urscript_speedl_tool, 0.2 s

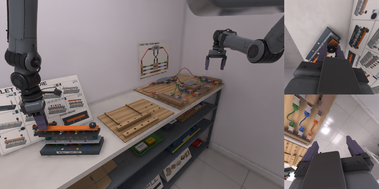R 501 232 962, 0 100 0, 100 0 -8, 94. L -441 355 501, 0 100 0, -46 0 89, 29. Base. Camera 490, -1 40 92, 100 2 0

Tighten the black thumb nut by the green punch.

speedl(in_tool([0.000, 0.000, 0.000, 0.00, 0.00, 0.00]), a=5) # right
rq_move(0) # right
speedl(in_tool([0.000, 0.000, 0.000, 0.00, 0.00, 0.06]), a=5) # left
rq_move(188) # left
set_base([0.000, 0.000, 0.00])
